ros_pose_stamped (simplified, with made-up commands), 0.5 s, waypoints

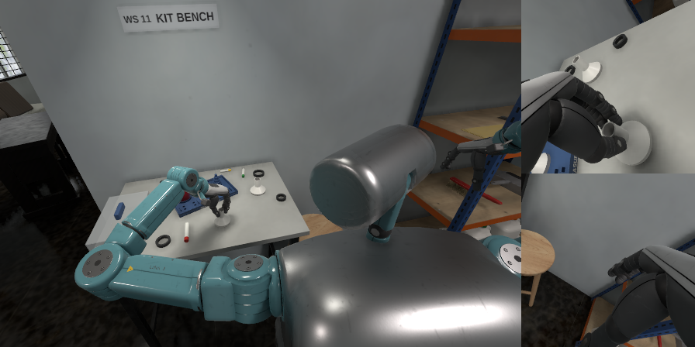R 415 -386 223, 0 0 -100, 100 0 0, 96, tips 15 -12 123, 21 106 124, 4 106 125. L 524 342 61, 0 0 -100, -76 64 0, 13, tips 14 -30 124, 24 -58 126, 6 -59 125. Base. Camera -119 222 616, 84 -3 -53, -7 -100 -4
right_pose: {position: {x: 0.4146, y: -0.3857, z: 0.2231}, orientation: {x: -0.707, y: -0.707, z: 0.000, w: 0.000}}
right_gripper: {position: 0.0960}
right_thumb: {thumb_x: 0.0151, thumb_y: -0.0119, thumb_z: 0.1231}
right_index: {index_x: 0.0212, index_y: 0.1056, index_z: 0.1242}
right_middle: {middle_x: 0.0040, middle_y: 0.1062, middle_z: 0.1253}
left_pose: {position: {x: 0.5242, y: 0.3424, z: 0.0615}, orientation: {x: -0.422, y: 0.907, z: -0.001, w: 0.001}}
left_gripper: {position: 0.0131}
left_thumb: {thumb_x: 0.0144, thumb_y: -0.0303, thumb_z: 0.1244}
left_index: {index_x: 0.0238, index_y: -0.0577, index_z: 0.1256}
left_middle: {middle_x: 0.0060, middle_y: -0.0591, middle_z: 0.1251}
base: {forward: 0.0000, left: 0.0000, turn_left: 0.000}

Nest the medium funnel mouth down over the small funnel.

left_pose: {position: {x: 0.5322, y: 0.3469, z: 0.1223}, orientation: {x: -0.442, y: 0.897, z: -0.002, w: 0.001}}
left_gripper: {position: 0.0000}
left_thumb: {thumb_x: 0.0151, thumb_y: -0.0358, thumb_z: 0.1231}
left_index: {index_x: 0.0232, index_y: -0.0539, index_z: 0.1248}
left_middle: {middle_x: 0.0059, middle_y: -0.0580, middle_z: 0.1247}
base: {forward: 0.0001, left: 0.0001, turn_left: 0.000}
